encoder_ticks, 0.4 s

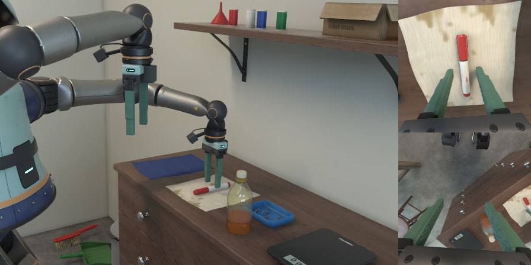R joints 128 5 -98 72 -53 98 -113, 410 14 312, 0 0 -100, 0 100 0, 80. L joints 88 51 -97 64 -87 82 -123, 530 403 35, -1 -2 -100, -71 71 -1, 43. Torso joints 305. Camera 727 -935 581, -17 95 -28, 98 19 3
3503,2105,930,2867,1448,3158,759,80,3047,2627,950,2771,1062,2983,653,43,305

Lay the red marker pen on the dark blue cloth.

3503,2104,930,2867,1448,3158,759,80,3032,2625,949,2767,1060,2966,652,42,305
